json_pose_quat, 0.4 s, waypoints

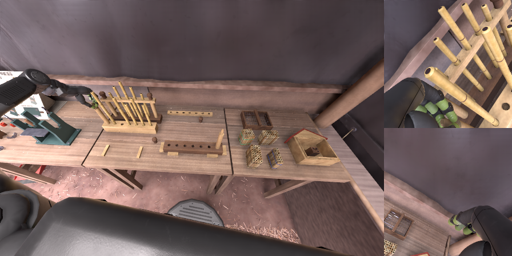R 411 -393 631, 1 0 -100, 100 0 1, 96, tips 15 -12 123, 21 106 124, 4 106 125, -13 107 122, -28 104 102. L 474 614 205, 0 0 -100, -96 28 0, 1, tips 18 -42 124, 22 -57 123, 4 -58 121, -12 -71 122, -27 -73 109. Base. Head 10 52. Camera 66 14 666, 60 11 -79, 17 -98 0
{"right": {"position": [0.411, -0.393, 0.631], "rotation": [0.002, 0.707, 0.707, 0.002], "gripper": 0.096, "thumb": [0.015, -0.012, 0.123], "index": [0.021, 0.106, 0.124], "middle": [0.004, 0.106, 0.125], "ring": [-0.013, 0.107, 0.122], "little": [-0.028, 0.104, 0.102]}, "left": {"position": [0.474, 0.614, 0.205], "rotation": [0.001, 0.602, -0.799, 0.000], "gripper": 0.001, "thumb": [0.018, -0.042, 0.124], "index": [0.022, -0.057, 0.123], "middle": [0.004, -0.058, 0.121], "ring": [-0.012, -0.071, 0.122], "little": [-0.027, -0.073, 0.109]}, "base": [0.000, 0.000, 0.000], "head": [0.175, 0.908]}

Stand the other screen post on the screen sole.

{"right": {"rotation": [0.001, 0.707, 0.707, 0.002]}, "left": {"position": [0.474, 0.615, 0.210], "thumb": [0.015, -0.058, 0.118], "index": [0.021, -0.050, 0.121], "middle": [0.004, -0.052, 0.119]}}
